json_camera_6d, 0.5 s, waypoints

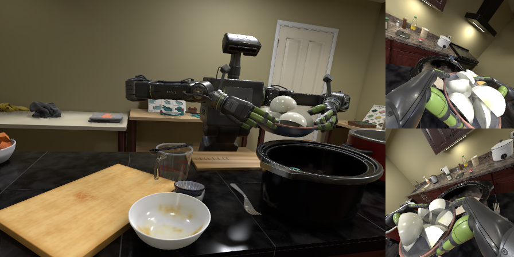R 231 -29 760, 83 42 36, 28 25 -93, 96, tips 14 -13 123, 23 99 126, 6 107 125, -10 40 66, -21 39 59. L 386 -25 794, -93 37 -7, -17 -24 95, 96, tips 13 16 121, 24 -106 124, 6 -106 125, -9 -40 66, -21 -39 60. Base. Camera 325, 8 -97 -22
{"right": {"position": [0.231, -0.029, 0.760], "rotation": [0.479, -0.873, -0.093, 0.276, 0.251, -0.928], "gripper": 0.096, "thumb": [0.014, -0.013, 0.123], "index": [0.023, 0.099, 0.126], "middle": [0.006, 0.107, 0.125], "ring": [-0.010, 0.040, 0.066], "little": [-0.021, 0.039, 0.059]}, "left": {"position": [0.386, -0.025, 0.794], "rotation": [-0.336, -0.896, -0.289, -0.168, -0.245, 0.955], "gripper": 0.096, "thumb": [0.013, 0.016, 0.121], "index": [0.024, -0.106, 0.124], "middle": [0.006, -0.106, 0.125], "ring": [-0.009, -0.040, 0.066], "little": [-0.021, -0.039, 0.060]}, "base": [0.000, 0.000, 0.000]}

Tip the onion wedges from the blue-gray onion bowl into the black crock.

{"right": {"position": [0.239, -0.042, 0.752], "rotation": [0.433, -0.783, -0.447, 0.219, 0.572, -0.790], "gripper": 0.086, "thumb": [0.026, 0.009, 0.127], "index": [0.023, 0.099, 0.126], "middle": [0.010, 0.096, 0.126], "ring": [-0.010, 0.040, 0.065], "little": [-0.021, 0.039, 0.059]}, "left": {"position": [0.380, -0.038, 0.785], "rotation": [-0.139, -0.803, -0.579, -0.121, -0.567, 0.815], "gripper": 0.092, "thumb": [0.018, 0.007, 0.123], "index": [0.021, -0.105, 0.124], "middle": [0.011, -0.080, 0.126], "ring": [-0.009, -0.040, 0.066], "little": [-0.021, -0.039, 0.060]}, "base": [0.000, 0.000, 0.000]}
